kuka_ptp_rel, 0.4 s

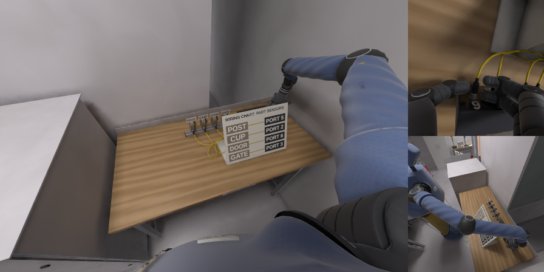R joints 94 50 -129 47 -69 39 -11, 818 -729 63, -9 23 -97, -16 96 24, 22, tips 0 -23 159, 15 22 160, -15 21 160. Torso joints 807. Base. Head -15 48. Camera 134 -30 771, 64 -17 -75, -26 -97 0

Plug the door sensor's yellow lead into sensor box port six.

PTP_REL {A1 7.63, A2 5.90, A3 1.46, A4 11.47, A5 -2.29, A6 -10.46, A7 3.74}
GRIP(48.0)
SET_thumb({thumb_x 0.0, thumb_y -14.5, thumb_z 3.1})
SET_index({index_x 0.0, index_y 15.7, index_z 5.5})
SET_middle({middle_x 0.0, middle_y 15.4, middle_z 5.9})
